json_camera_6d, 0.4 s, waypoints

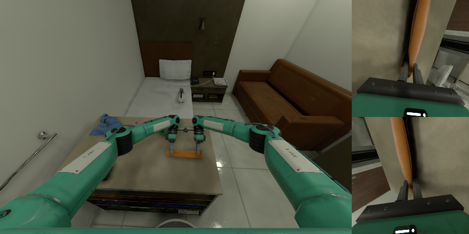R 146 233 775, -3 100 -2, 3 2 100, 13. L -26 229 780, -4 100 -2, -4 -2 -100, 13. Base. Head 0 42. Camera 1521, 0 -74 -67
{"right": {"position": [0.146, 0.233, 0.775], "rotation": [-0.999, -0.032, 0.031, 0.030, 0.018, 0.999], "gripper": 0.013}, "left": {"position": [-0.026, 0.229, 0.780], "rotation": [0.999, 0.037, -0.037, -0.037, -0.021, -0.999], "gripper": 0.013}, "base": [0.000, 0.000, 0.000], "head": [0.001, 0.734]}

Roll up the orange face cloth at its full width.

{"right": {"position": [0.146, 0.231, 0.777], "rotation": [-0.999, -0.033, 0.028, 0.034, -0.209, 0.977], "gripper": 0.024}, "left": {"position": [-0.026, 0.227, 0.781], "rotation": [0.999, 0.032, -0.031, -0.037, 0.209, -0.977], "gripper": 0.024}, "base": [0.000, 0.000, 0.000], "head": [0.003, 0.734]}
